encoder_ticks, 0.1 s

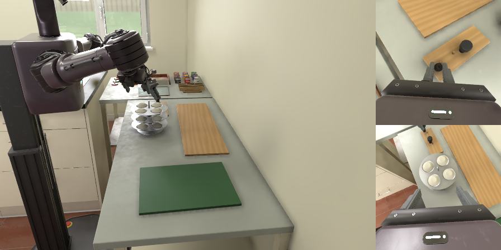R joints 112 40 -92 136 -59 -2 132, 370 26 1103, 28 49 -82, 87 -50 0, 90. L joints 91 74 -122 66 -31 43 50, 543 492 896, 41 -50 -76, -77 -64 0, 20. Torso joints 757. Base. Camera 237 -1154 1474, 27 87 -42, 96 -29 1
3324,2499,1004,3598,1376,2026,3545,90,3085,2887,663,2799,1691,2533,2615,20,757,0,0,2048

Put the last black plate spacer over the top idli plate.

3324,2499,1005,3599,1376,2026,3545,90,3139,2907,665,2826,1626,2522,2592,11,757,0,0,2048
